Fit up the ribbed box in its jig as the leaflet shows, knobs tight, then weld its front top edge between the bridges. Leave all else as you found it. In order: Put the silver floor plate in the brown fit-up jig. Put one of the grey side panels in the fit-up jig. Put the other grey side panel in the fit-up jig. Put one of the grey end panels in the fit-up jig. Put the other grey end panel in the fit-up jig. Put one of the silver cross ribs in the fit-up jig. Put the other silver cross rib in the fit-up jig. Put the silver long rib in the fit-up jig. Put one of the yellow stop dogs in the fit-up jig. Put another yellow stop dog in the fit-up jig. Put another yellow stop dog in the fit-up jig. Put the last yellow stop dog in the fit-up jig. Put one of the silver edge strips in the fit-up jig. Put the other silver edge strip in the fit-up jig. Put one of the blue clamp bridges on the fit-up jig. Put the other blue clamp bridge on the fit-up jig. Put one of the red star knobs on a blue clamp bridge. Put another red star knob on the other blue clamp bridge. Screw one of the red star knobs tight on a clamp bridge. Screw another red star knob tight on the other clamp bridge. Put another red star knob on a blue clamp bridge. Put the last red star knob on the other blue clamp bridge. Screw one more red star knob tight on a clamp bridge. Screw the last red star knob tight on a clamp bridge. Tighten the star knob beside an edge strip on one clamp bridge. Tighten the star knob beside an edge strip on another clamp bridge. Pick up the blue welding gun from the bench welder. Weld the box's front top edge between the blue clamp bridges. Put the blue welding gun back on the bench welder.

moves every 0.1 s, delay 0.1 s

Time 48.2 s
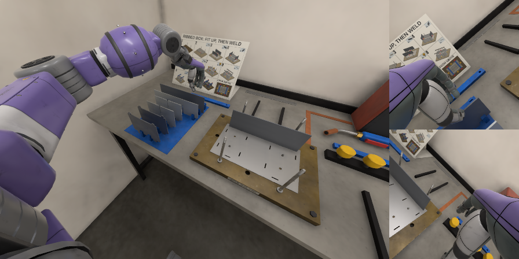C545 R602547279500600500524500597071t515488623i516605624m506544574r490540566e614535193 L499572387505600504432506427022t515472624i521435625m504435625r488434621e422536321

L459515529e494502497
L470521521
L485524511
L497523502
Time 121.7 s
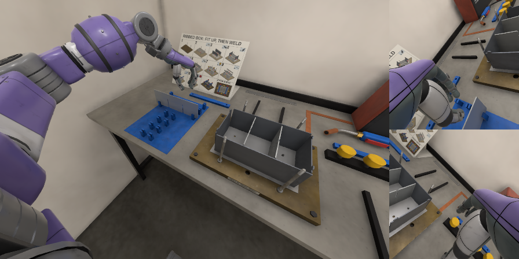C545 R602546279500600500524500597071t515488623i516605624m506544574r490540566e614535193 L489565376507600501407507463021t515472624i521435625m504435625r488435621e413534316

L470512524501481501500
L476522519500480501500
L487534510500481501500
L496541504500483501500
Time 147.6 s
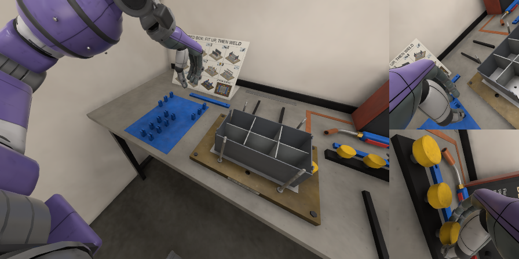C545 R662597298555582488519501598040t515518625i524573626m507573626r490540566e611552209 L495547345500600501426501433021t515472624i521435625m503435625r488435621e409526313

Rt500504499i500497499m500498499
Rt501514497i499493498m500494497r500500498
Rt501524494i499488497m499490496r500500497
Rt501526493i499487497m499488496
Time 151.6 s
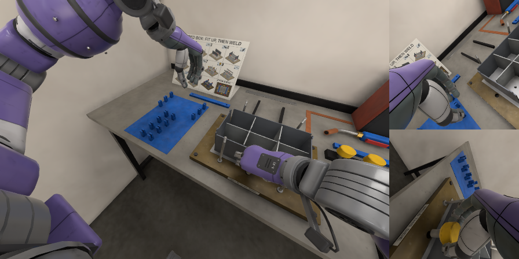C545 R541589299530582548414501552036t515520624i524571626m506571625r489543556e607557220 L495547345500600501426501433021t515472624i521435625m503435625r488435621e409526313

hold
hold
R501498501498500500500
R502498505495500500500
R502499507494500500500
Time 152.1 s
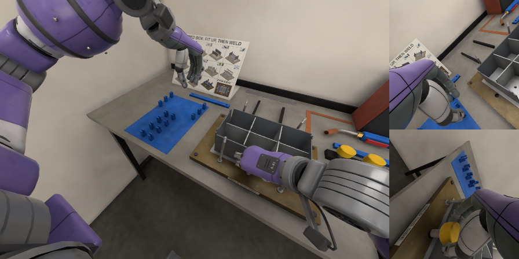C545 R541589299530583546414502552036t515520624i524571626m506571625r489543556e607558221 L495547345500600501426501433021t515472624i521435625m503435625r488435621e408526313

R501500504
R501501500
R500502499
R500503499
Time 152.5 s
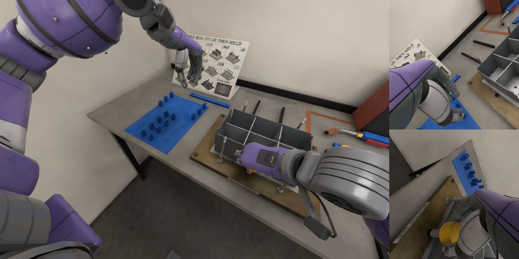C545 R542590301530585543414504552036t515520624i524571626m506571625r489543556e606556223 L495547345500600501426501433021t515472624i521435625m503435625r488435621e408526313

R500503500
R500503500
R500503500
R500503499
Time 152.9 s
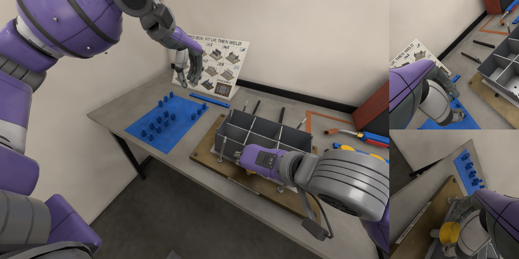C545 R542592301530585543414504552036t515520624i524571626m506571625r489543556e606557223 L495547345500600501426501433021t515472624i521435625m503435625r488435621e408526313

R500503499
hold
hold
hold
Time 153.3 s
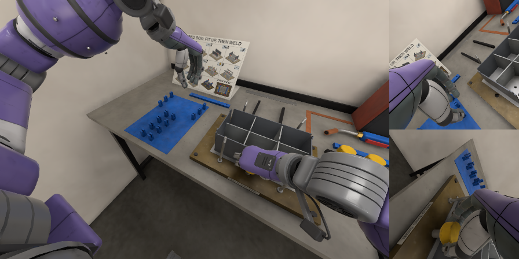C545 R542593300530585543414504551036t515520624i523571626m506571625r489543556e606558222 L495547345500600501426501433021t515472624i521435625m503435625r488435621e409526313

hold
R500500500
R500503500
R500505500
R500506499
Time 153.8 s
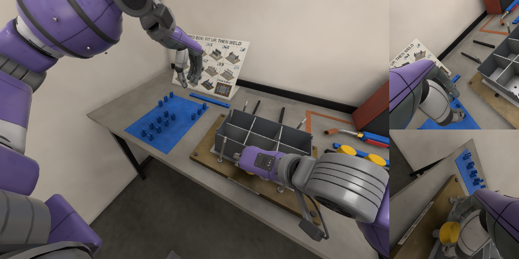C545 R542594301530585543414504551036t515520624i523571626m506571625r489543556e606558222 L495547345500600501426501433021t515472624i521435625m503435625r488435621e409526313

R500505499
R500503499
R500502500
hold
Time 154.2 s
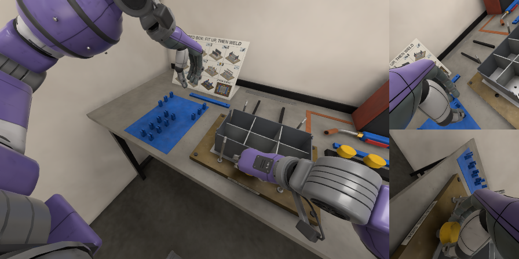C545 R542596300530585543414504552036t515520624i523571626m506571625r489543556e605559222 L495547345500600501426501433021t515472624i521435625m503435625r488435621e409526313

R500502499
hold
hold
R501501500499500500500
Lt500503501i500495501m501498501
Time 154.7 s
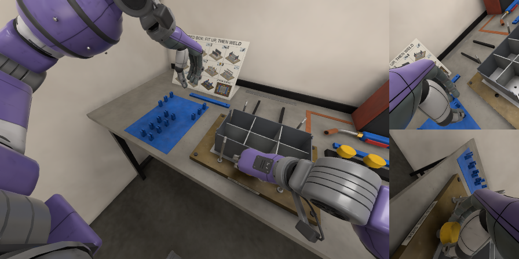C545 R542596300530585543414504552036t515520624i523571626m506571625r489543556e605560222 L495547345500600501426501433021t515472624i521435625m503435625r488435621e409526313

Lt499515503i501483503m501488503r500510494
Lt500529501i502471501m501474502r501520478
Lt500534498i502469498m502469501r502525458
Lt501527496i502478497m502471498r502514453
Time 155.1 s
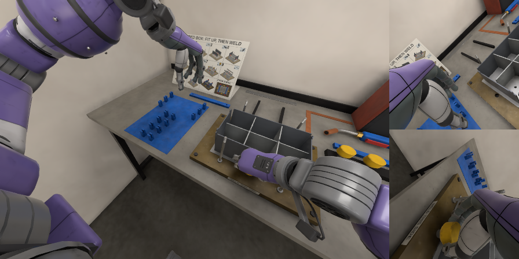C545 R542596301530585543414504551036t515520624i523571626m506571625r489543556e605559222 L495547345500600501426501433061t515491627i522412628m504418628r488451607e409526313

Li501487497m502482498r501504469
Lr500500489
Lm500497499r500500496
hold
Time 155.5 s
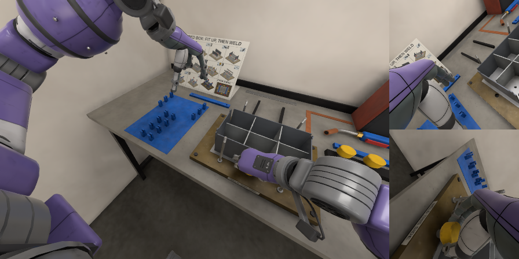C545 R542596301530585543414504551036t515520624i523571626m506571625r489543556e606559222 L495547345500600501426501433096t515512623i524395624m507394626r490460568e409526313

Lr500499498
hold
hold
hold
R500499500500500500500
hold
hold
Ri498485496m501488496
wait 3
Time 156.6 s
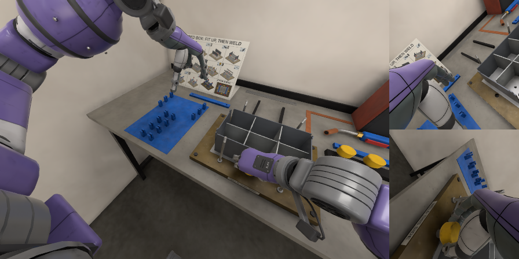C545 R542596301530585543414504551036t515520624i523571625m507571625r489543556e605559222 L495547345500600501426501433096t516512623i524394624m506394625r490460566e409526313

hold
R500500499t501522495i499487497m499490497 L512501497499499499500t499494501i500505501m500502500
R500502500t500509499i500495499m500496499 L526503493498498499500t499488501i500511501m500507500
R501502500t500499500i500501500m500501500 L540505490498497499500t500484501i500515501m500512500
R501500499 L548505487498496498500t500487500i500512500m500512500
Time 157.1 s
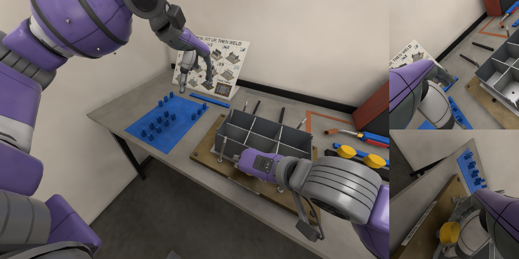C545 R542596301530585543414504551037t515519624i524571626m507571625r489543556e606560222 L502547343502600499427500432088t515504624i524403625m506398625r490460566e412526315

R499495497t500499500i500502500m500502500 L551506487498495497500t500495500i500505500m500512500
R497487495t500498500i500502500m500502500 L552506486498495497500t500497500i500504500m500505500e544495517
R496478494499501500500t500496500i500505500m500505500 L552506485498495497500m500505500
R496471493499503501500t500491500i500510500m500510500r500498505 L550505486498495497500t500493500m500499500r500500499
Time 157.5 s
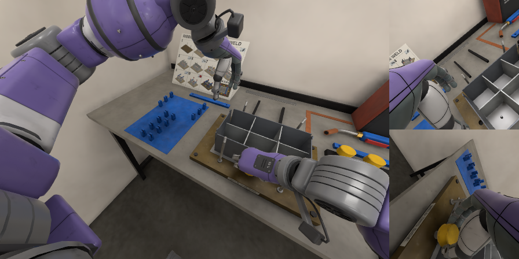C545 R541593299530585543414504552042t515517624i523574626m507574625r489543556e606559222 L523550337505600496432500427068t515495624i524412625m506411625r490460566e430525323

R497463495497509503500t500491500i500511500m500511500r501497506 L551507486497495497500t500499500m500502500r500501500
R500458498495515504500r501498508 L551506486498495497500r500501500
R506461495494518505500m499504500r500499506 L551506486498495497500r500500501e550497502
R511468489495518506500r500500504 L550506486498495497500e547497499
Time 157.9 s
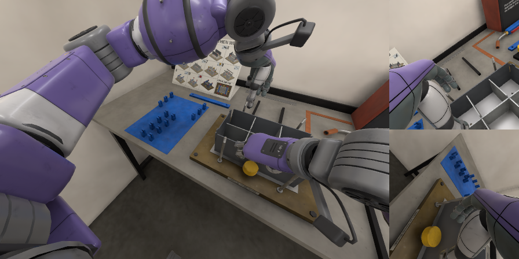C545 R541577297532589533423504564062t515508624i524585626m507585625r490540563e606552228 L545552331509599493437500422065t515493624i524413625m506412625r490460566e450525327

R518475482496518506500e508483490 L551505486498495497500r500499500e548498496
R523479477496519506500e511483480 L552504485499495497500
R527482474496519507500 L552505486499495497500
R527485475496518507500 L549507486498495497500
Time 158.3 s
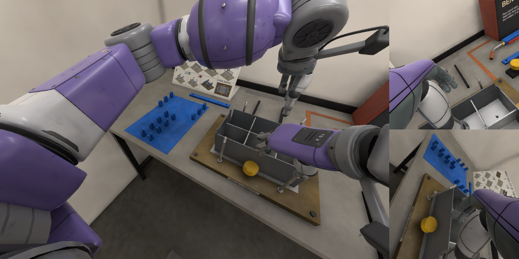C545 R548567289531593520442502582063t515507624i524586626m506586625r490540566e609545225 L566554325513599491443500418065t515493624i524413625m506413625r490460566e470523325

R530483477496518507500 L544505488498496497500
R531483480496518507500 L534504491499497498500
R534484484497519507500 L519502495
R536484488498519507500
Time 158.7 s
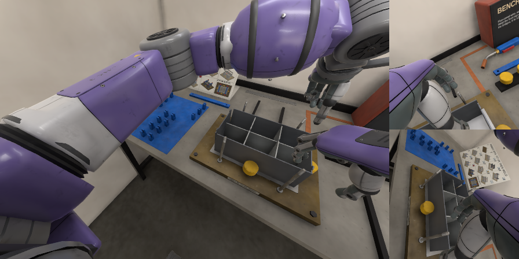C545 R561560279524597508465501594063t515507624i524586626m506586625r490540566e613540211 L582556321516598489447499415065t515493624i524413625m506413625r490459566e487524320

R539484493498518508500
R542484498499518508500 L499500500500500499500
R546484503500518507500
R548484506500519507500
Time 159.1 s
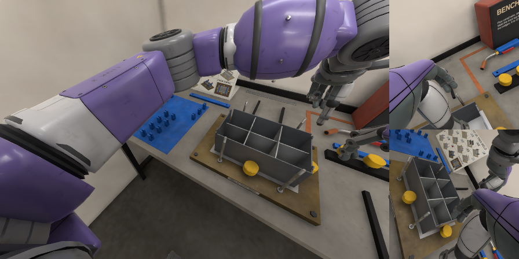C545 R577554276514599501491500600063t515507624i524586626m506586625r490540566e614537198 L583556320517598489448500415065t515493624i524413625m506413625r490459566e489524319

R548484507500518507500
R546485507500518507500e500492494
R540487506500515506500e500493497
R532490505501512504500
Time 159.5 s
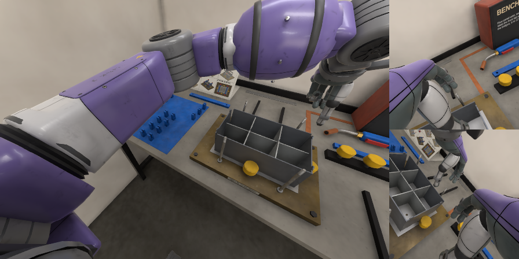C545 R596547279503600499517501599063t515507624i523586626m506586625r490540566e614534194 L583556320517598489448500415065t515493624i524413625m506413625r490459566e488525319

R518495503501507502500
hold
hold
hold
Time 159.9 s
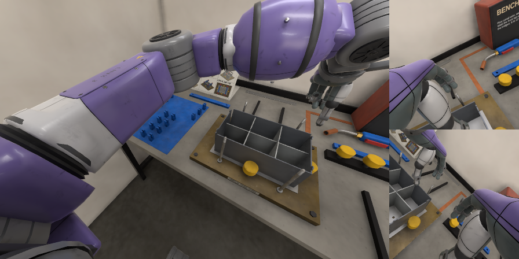C545 R602546280500600499525501597063t515507624i523586626m506586625r490540566e614534194 L583557320517598489447500415065t515493624i524413625m506413625r490459566e488525319

hold
hold
B502497500
B505491500
B508484500
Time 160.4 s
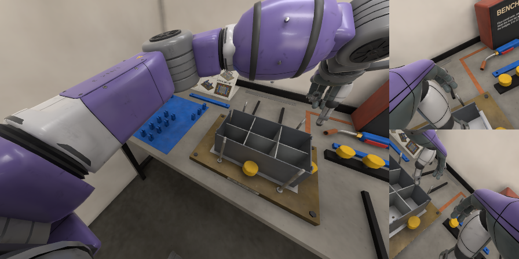C545 R602546280500600499525501597063t515507624i523586626m506586625r490540566e614534193 L583556320517598489447500415065t515493624i524413625m506413625r490459566e489525319

B511478500
B514473500
B517470500
B518466500
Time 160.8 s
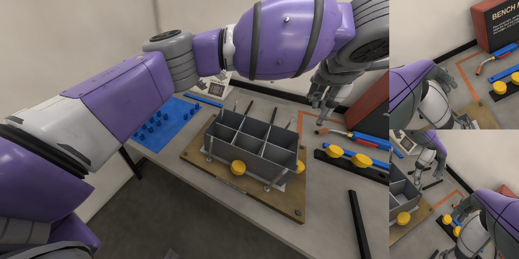C545 R602546280500600499525501597063t515507624i523586626m506586625r490540566e613534194 L583556320517598489447500415065t515493624i524413625m506413625r490459566e487525319

B519464500
B520462500
B520463499
B519465499
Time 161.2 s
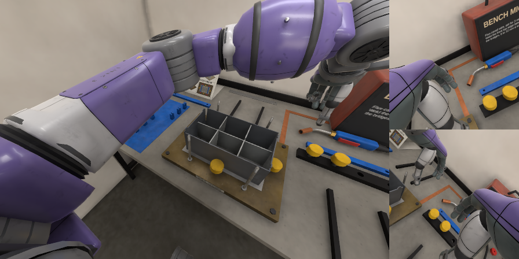C545 R602546280500600499525501597063t515507624i523586626m506586625r490540566e612534194 L583556320517598489447500415065t515493624i524413625m506413625r490459566e486525319

B517468500
B515471500
B512477500
B510482500
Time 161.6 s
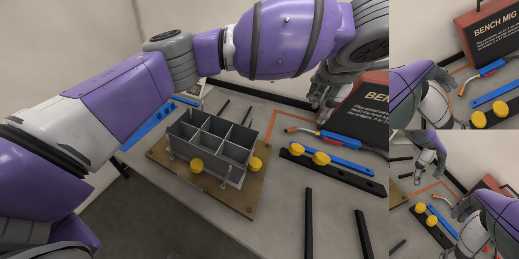C545 R602546280500600499525501597063t515507624i523586626m506586625r490540566e612534194 L583557320517598489448499415065t515493624i524413625m506413625r490459566e487525319

B507488500
B503494500
hold
hold
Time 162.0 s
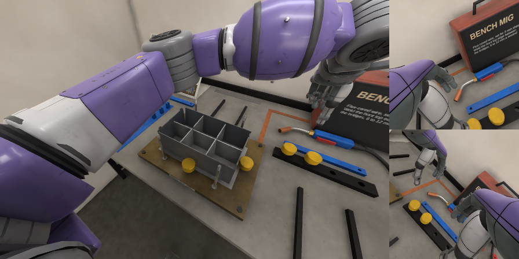C545 R602546280500600499525501597063t515507624i523586626m506586625r490540566e614534194 L583557320517598489448499415065t515493624i524413625m506413625r490459566e488525319

hold
hold
hold
hold
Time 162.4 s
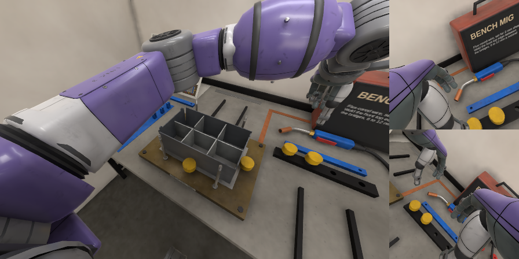C545 R602546280500600499525501597063t515507624i523586626m506586625r490540566e614534193 L583556320517598489447500415065t515493624i524413625m506413625r490459566e488525319

hold
L500514500
L501529500
L501544500
L501551500e498526501
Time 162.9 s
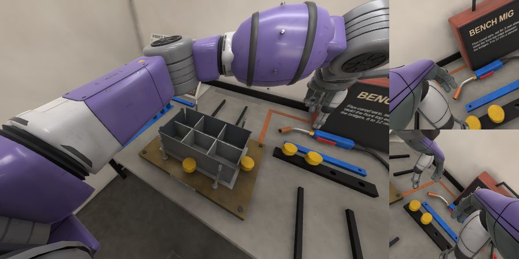C545 R602546280500600499525501597063t515507624i523586626m506586625r490540566e614534194 L583562320517598489447500415065t515493624i524413625m506413625r490459566e488528320

L500556499e497527500
L500554499e498527499
L499548500e498525498
L500537500
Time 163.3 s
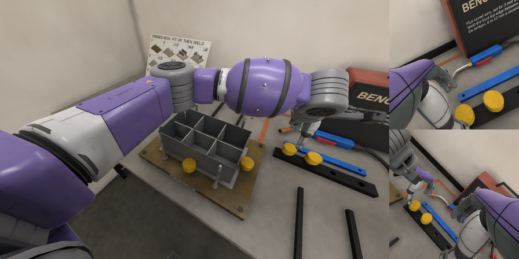C545 R602546280500600499525501597063t515507624i523586626m506586625r490540566e614534194 L583584320517598489447499415065t515493624i524413625m506413625r490459566e487539319

L500525500
L500517499
L500509500501499500500
hold
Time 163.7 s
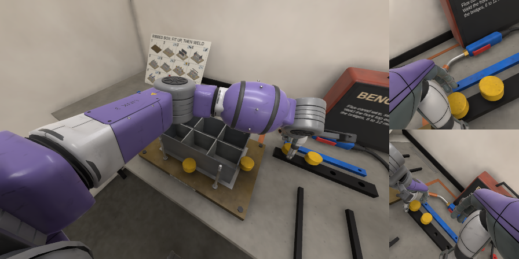C545 R602546280500600499525501597063t515507624i523586626m506586625r490540566e614534194 L583596320517598489447499415065t515493624i524413625m506413625r490459566e487546319

hold
hold
Lt500495500i500505500m500505500
hold
Lt500495500i500505500m500505500
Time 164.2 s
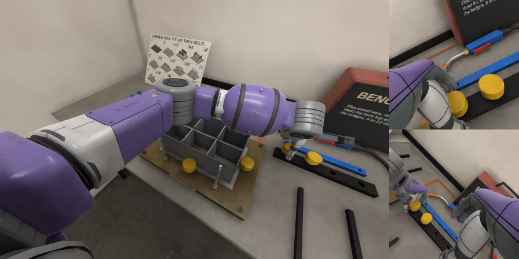C545 R602546280500600499525501597063t515507624i523586626m506586625r490540566e614534193 L583597320517598490448500415064t515492624i524414625m506414625r490459566e487546318

Lt500496500i500505500m500505500
Lt500496500i500505500m500505500
Lt500496500i500505500m500505500
Lt500496500i500505500m500505500
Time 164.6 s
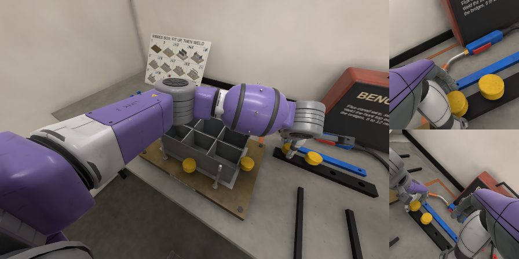C545 R602546280500600499525501597063t515507624i523586626m506586625r490540566e614534193 L583597320517598490448500415051t515486624i524421625m506421625r490459566e487546318

Lt500496500i500505500m500505500
Lt500496500i500505500m500505500
Lt500496500i500505500m500505500
Lt500496500i500505500m500502500
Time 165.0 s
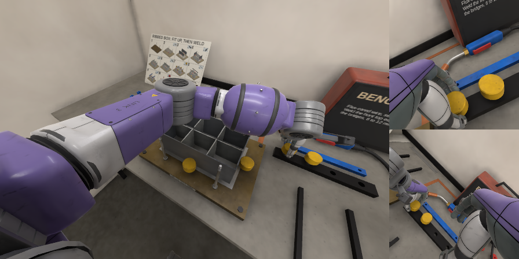C545 R602546280500600499525501597063t515507624i523586626m506586625r490540566e614534193 L583597320517598490448500414040t515482624i524427626m506426625r490459566e487546318

Lt500495499i500502499m500502499
Lt501485497i499507498m500507497r500500497
Lt502476494i499511497m500511496
Lt502475493i499512497m500512496r500500497
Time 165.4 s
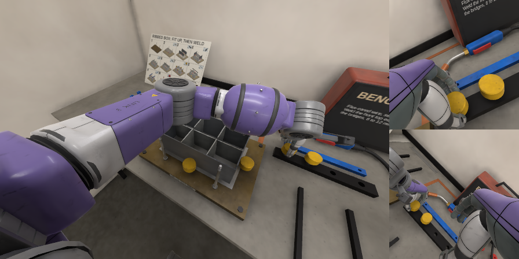C545 R602546280500600499525501597063t515507624i523586626m506586625r490540566e614534193 L583597320517598490448500414037t515480624i524429625m506428625r490459565e487546318

Lt502475493i498513497m500513496r500500497
L500496500
L500489500t502476494i498514497r500500497
L500478501r500499497
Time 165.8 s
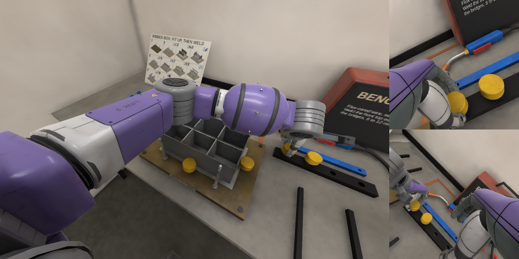C545 R602546280500600499525501597063t515507624i523586626m506586625r490540566e614534193 L583596320517598490448500414035t515479624i524429625m506428625r490459561e487546318

L499467501e499481504
L499455500t502475493i498513497r500499497e500475504
L500447500e500470503
L496444501
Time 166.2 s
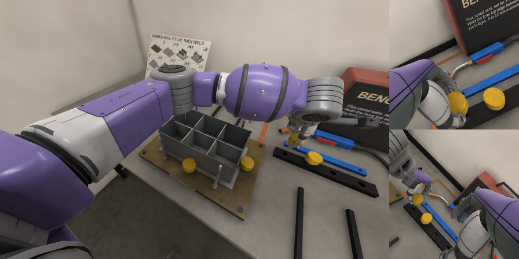C545 R602546280500600499525501597063t515507624i523586626m506586625r490540566e614534193 L583581320517598490448500414035t515479624i524430625m506428625r490458558e487539319

L488446503r500499499
L475454506
L460466510
L451481512e455493514
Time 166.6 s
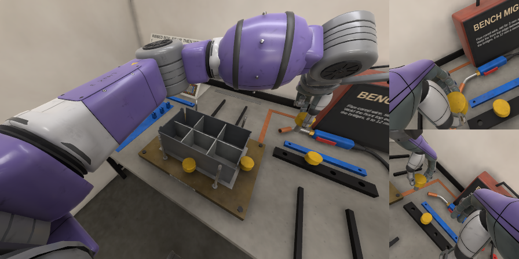C545 R602546280500600499525501597063t515507624i523586626m506586625r490540566e614534194 L576561322517598490448501414035t515479624i524430625m506428625r490457556e483529322

L446490514e447496513
L445495514e444501510
L443497514e442502506
L443497513e444501501
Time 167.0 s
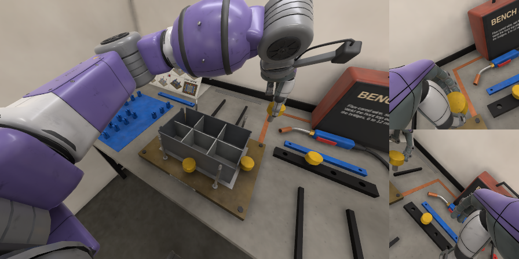C545 R602546280500600499525501597063t515507624i523586626m506586625r490540566e614534193 L554557327518598490448501415035t515479624i524430625m506428625r490457556e463527327

L445497513e444501497
L445498514e443502493
L444498514
L444496513
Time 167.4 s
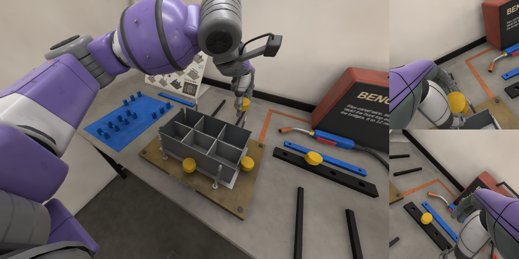C545 R602546280500600499525501597063t515507624i523586626m506586625r490540566e614534193 L531556333518598490448501415035t515479624i524430625m506428625r490457556e439528326

L444496513
L446496513
L444496514
L445497513
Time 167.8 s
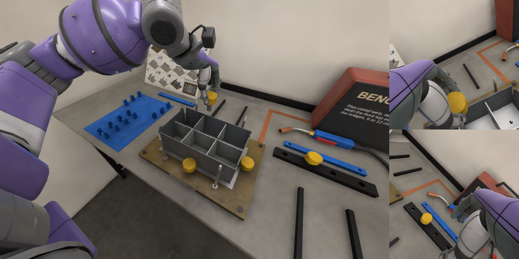C545 R602546280500600499525501597063t515507624i523586626m506586625r490540566e614534193 L508555339517598490448501415035t515479624i524430625m506428625r490457556e417530318

L446496513
L446499513
L446503514
L451515512
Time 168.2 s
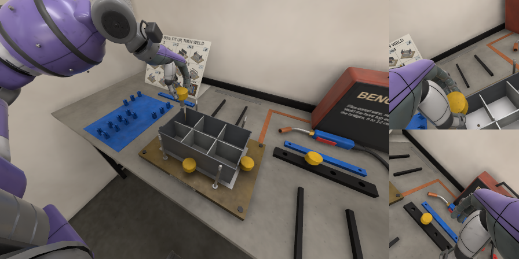C545 R602546280500600499525501597063t515507624i523586626m506586625r490540566e614534193 L485555344517598490448500415035t515479624i524430625m506428625r490457556e398530304

L463531509
L478546505
L490554502t504475493
L498553500
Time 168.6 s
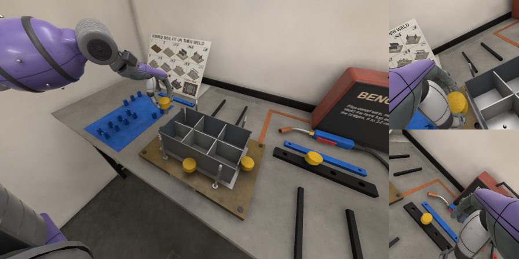C545 R602546280500600499525501597063t515507624i523586626m506586625r490540566e614534193 L472569348517598490448500415035t515479624i524430625m506428625r490457556e388529292

L501547499
L503538498500500500500
L504526497
L503514498
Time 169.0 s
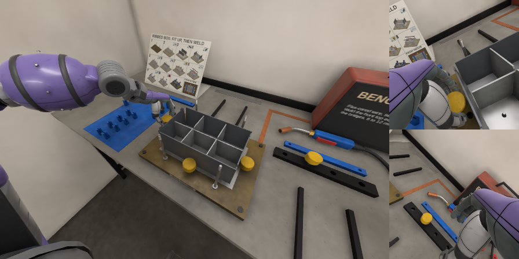C545 R602546280500600499525501597063t515507624i523586626m506586625r490540566e614534193 L473587347517598490448500415035t516479624i524430625m506429625r490457556e388530291

L502505499
hold
Lt501475493
hold
